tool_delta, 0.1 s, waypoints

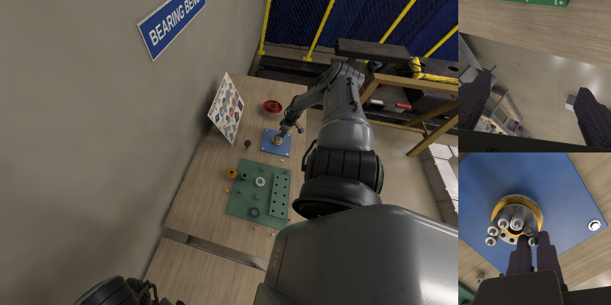R 356 822 604, 0 100 0, 68 0 74, 11. L -114 526 -222, 33 76 -56, 52 35 78, 94. Base. Head -66 60. Camera 1765, 0 87 50, 100 0 0

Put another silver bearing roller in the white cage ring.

R500500500500501500514 L500500500499500500500 B500500500 E500500
